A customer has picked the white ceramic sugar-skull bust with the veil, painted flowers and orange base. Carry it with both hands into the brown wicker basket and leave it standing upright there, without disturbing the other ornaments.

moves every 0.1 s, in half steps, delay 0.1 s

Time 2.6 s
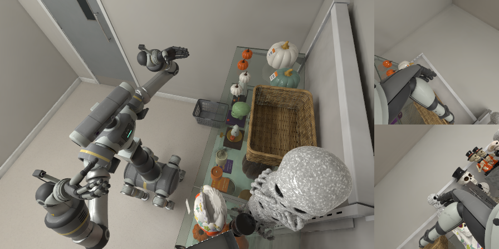C557 R423619292577484562555466424081t513490603i518589604m503589605r489590602l476588586e383709255 L475631421556483419420514442081t513510603i518411604m503411605r489410602l476412586e453703488

hold
R500494500 L500494500e496494505
R500480500e485480495 L500480500e489476510
R500466500e476466494 L500466500e486460511
R500460500e479458493 L500460500e492456509
R503464499e483462495 L503464499e496460505
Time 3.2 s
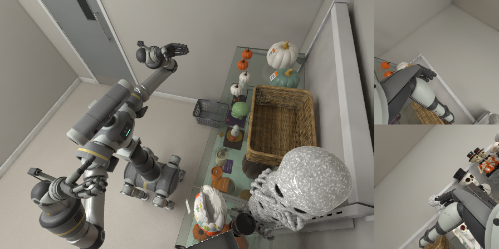C557 R422613292577484562555466424081t513490603i518589604m503589605r489590602l476588586e379702254 L474624421556483419420514442081t513510603i518411604m503411605r489410602l476412586e452696490

R503474499e485472495 L503474499e498470504
R500490500e488488497 Le500488500
hold
R497498501 L497498501
hold
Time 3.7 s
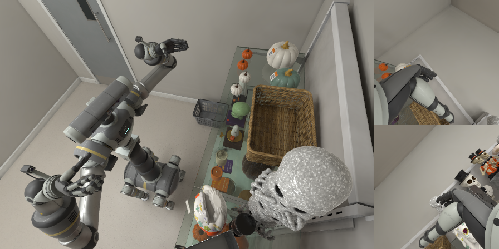C557 R422609292577484562555466424081t513490603i518589604m503589605r489590602l476588586e377699253 L474621421556483419420514442081t513510603i518411604m503411605r489410602l476412586e451692490

hold
R507506499501500503500 L503502484501506503500
R512512498503502503500 L505506463503512503500r500501500l500501500
R521520496504504506500 L512508438506518507500t500499500i500501500m500501500
R529526493505504509500 L518512418508526512500m500502500r500502500l500501500
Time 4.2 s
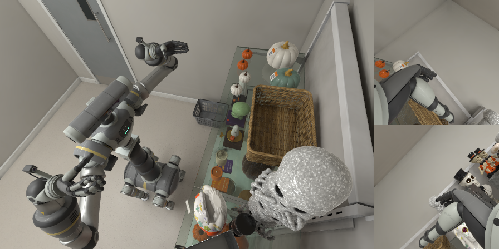C557 R424611292577484561555468423081t513490603i518589604m503589605r489590602l476588586e377699253 L475622416551485416416513447081t513510603i518411604m503411605r489410602l477413586e454692488

R539534491507504509500 L520512404510530513500t500494502i500504501m500503500
R544540493508506512500 L520512399510532513500t500499501i500501501r500502500l500502502
R547544492507506514500 L519514397510532513500
R549544493508506512500 L520516398510532513500t499500500i500501500m500501500r500502500l500503502
R550544491510508513500 L521514396510534513500t500499500r500501500l500501500
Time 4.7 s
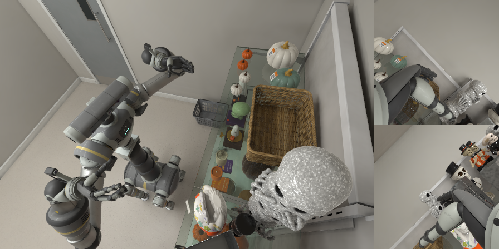C557 R437623290582489556553480418081t513490603i518589604m503589605r489590602l476588586e378705253 L480626386523500403403504477081t513508604i518414605m503414605r490413602l477415588e469689467

R550544491509508515500 L521514396511534516500m500502500r500502500
R549546493507506514500 L519514395511532516500t500497501i500502501r500501500l500499500
R549546493508506512500 L519514397510532513500t500499500i500501500r500502500l500497499
R550544491510508513500 L519516395510532513500t500499500m500501500r500501500l500501501
R550544491509508515500 L521516396510532513500t500499500m500502500r500502500l500499499
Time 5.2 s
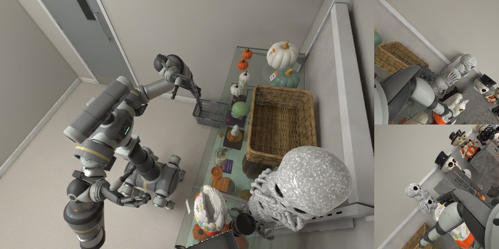C557 R451635287587495549549494413081t513490603i518589604m503589605r489590602l476588586e380709254 L484630357491511401401491508076t513505605i518417605m503415605r490416602l477414587e477689447

R550544491509506515500 L521514396510532513500t500497500i500501500m500501500l500502501
R549544493509506515500 L521514396509532515500t500491501i500505501m500503500r500502500l500502501
R547544492507506514500 L519514395509532515500t500499500i500501500m500501500
R546542494508506512500 L519516395508532512500t500494501i500504501m500503500r500502500l500501500
R540536493507506509500 L520514399508530512500t500503499i500499499m500501500r500501500
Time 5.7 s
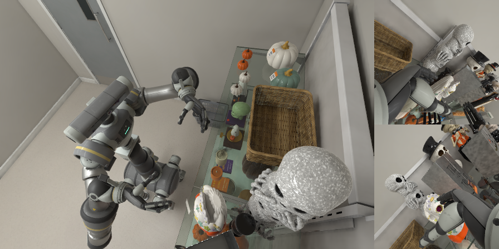C557 R463646285589503545545506411081t513490603i518589604m503589605r489590602l476588586e384711255 L488634331463516409408478534069t513500605i518419606m503418605r490418602l477418589e479687428

R533528495505506509500 L518514408508528512500t500498500i500501500m500501500r500501500
R524520495504504506500 L511510429507520509500t500493500i500503500m500502500
R514514497502502505500 L507508453504514506500t500502500i500499500m500501500
R506508501 L505504478i500499500
Lt500506499m500499500
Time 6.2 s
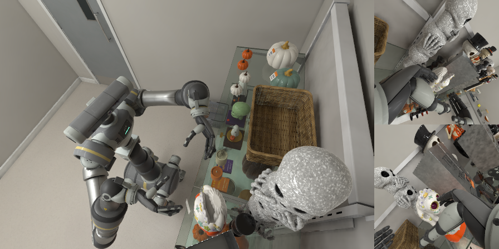C557 R470653283591507542541512409081t513490603i518589604m503589605r489590602l476588586e388713257 L491637312443517420420468551067t513499605i518420606m503420605r490419602l478421590e476683407

hold
hold
L500500500
Lt509494502i501492498m500497500
Lt534473497i504481493m500483499r499492499l498496498
Lt546448484i509466481m501467492r496479494l493491496
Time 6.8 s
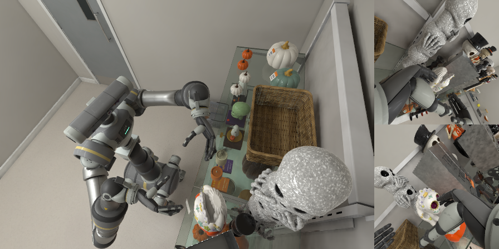C557 R470653284591507542541512409081t513490603i518589604m503589605r489590602l476588586e389713257 L491637312443517419419469550070t518499605i518415605m503417605r490419602l478421590e476683407

Lt535436470i510468477m501459483r493469488l487482488
Lt514450472m501468481r492467479l486478481
Li503490488m501483486r495478482l488485485
Lt499489491m500493491r498489488
Lt497494496r499496495l496496494
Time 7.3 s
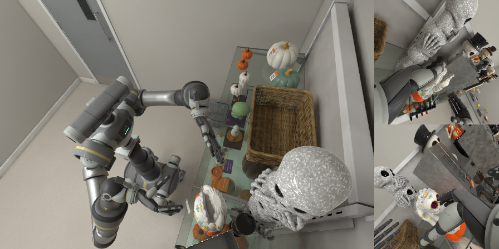C557 R470653284591507542541512409081t513490603i518589604m503589605r489590602l476588586e389713257 L491637312443517419419469550043t560430575i529378579m505370585r481377580l461398573e476683407

Lm500498497
Rt515507502i501506498m500503500
Rt540532497i502517491m500514497r499506498l499501499
Rt550558483i503524485m500523493r498518492l497505497
Rt532575466i504526480m500529487r497522488l493510492
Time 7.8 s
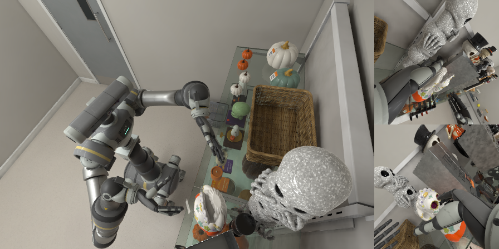C557 R470653284591507542541512409080t540506604i519598600m503598604r489593601l476588586e389713257 L491637312443517419419469550040t558427573i529378578m505370585r481376578l459396569e476683407

Rt500568462m500522487r497523484l492513488
Rt484544474l493512487
Rt484521488m500508492r499508492l496507492
Rt492508494i500501499r499504496l498504495
Rt494503499i500501499l499502497 L501502498
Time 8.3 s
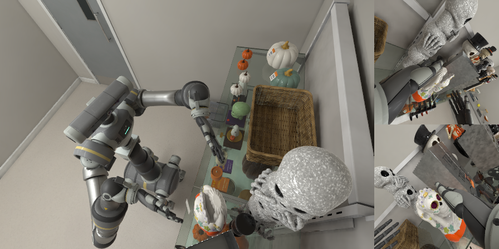C557 R470653284591507542541512409026t550585563i522620582m503628587r486621583l467601575e389713257 L491637312443517419419469550040t558427573i529378578m505370585r481376578l459396569e476683407

R506500501t496502499 L503508488
R513502501502498501500 L505516474500498500500
R521506502502496501500r500500499 L508528456
R524508504500496500500r500499500 L509536443500496500500
R523506503500496500500 L509540439
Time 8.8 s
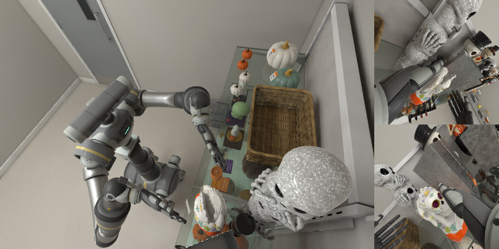C557 R474654284590507544543513410025t546587562i522621581m503629586r485621582l467601575e391714258 L492643303445517418418469549040t558427573i529378578m505370585r480376578l459396569e475685402

R521506502500496500500 L509540439500496500500
R520504504r500501500 L507538440500494500500
R519504506500498500500 L499534443
R520502509 L487522455e490498478
R519500512r500500499 L478510471e495494491
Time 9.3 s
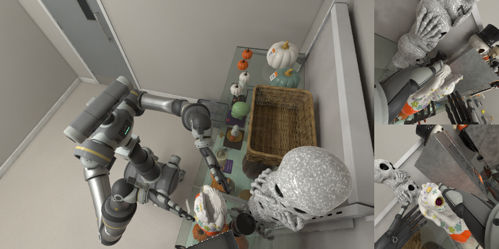C557 R479655285589507546545513412025t546587562i522621581m503629586r485622581l467601574e394715259 L493652288447517417417468546040t558427573i529378578m505370585r480376578l459396569e472687394

R519498517r500499500 L477500483e497492497
R517498521m501499501 L477498488e498492499
R520502524 L477500488e499490502
R523502532i500498502m502497504 L473500486r500502503e498492499
R527502538501492498500i500497503m502496505r501496504 L468500484r500504505l499501500
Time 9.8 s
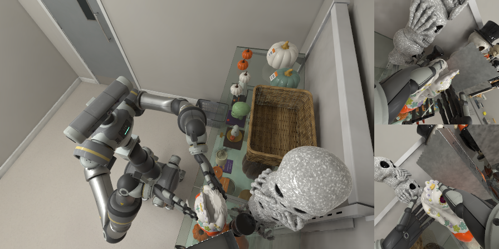C557 R483654289590507542541513410029t546587562i523624578m502635577r485625577l467601574e400714262 L489652285450518415416469544043t558427573i529376576m505365578r480372573l459395567e472684394

R528502541i500497504m503495507r500496505 L464500482i500501503r501505507
R524504535501488498500m503492511r500494507l500502498 L464498482498508504500i500503505m500505506r500507509
Ri499495507m503490514r500492509 Lm500506508r500508511
Ri499492510m503489516r500490511 Li500505507m500507510r501509513
Ri499491511m503487518r500489512 L466500483i500506508m501508510r501510513l500502503
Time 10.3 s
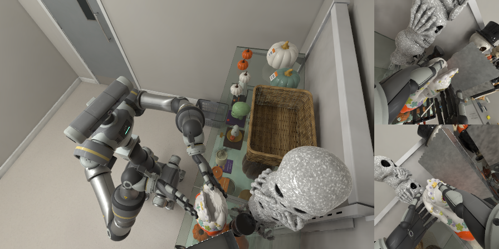C557 R485654291592508539538512408033t546587562i523627572m503638572r485629572l467603572e403713263 L488652284452519414414469541044t558427573i529375574m504364576r480372572l458395567e472683395

Ri500491510m503485519l499500499 Li500506508m501509511r501510514
Ri500491511m504484521r501486516 L466498483i500506508m501509511r501511514l500503503
R517498527i500490512m504483521r501484517l500500499 L462492481m501509510r501512515l500503503
R517490531i499489513m504481522r501485517l500500499 L460486482m501508509r501512515l500503503
R514478534i500488514m505480523r501482519l500500499e515486506 L455472483m501508508r501512515l500502501e489480486
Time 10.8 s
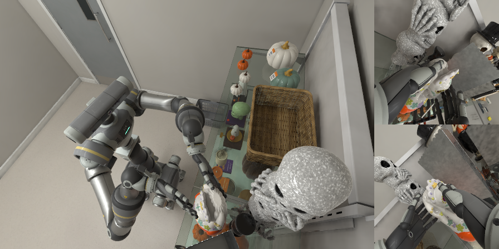C557 R485653291592508538537513408031t546587562i523625574m502637574r484628572l467601574e404712263 L489652285453520414414468540043t558427573i528376577m503366579r479374575l458397569e472682395

R511466535m505479524r502484519 L452458486i501506508m502507508r503512515l501500499e486466487
R511464535i499489512m505477524r502481520l500500499 L449450487m503507507r504513515
R513468536m506476524r502483519l499503496 L452456486i502508509m504506506
R517482531i499490511m506475525r502482519 L456472481r505514516l502502503
Ri499490511m506474524r502482518 L457486479i503509511m504507508r505515518
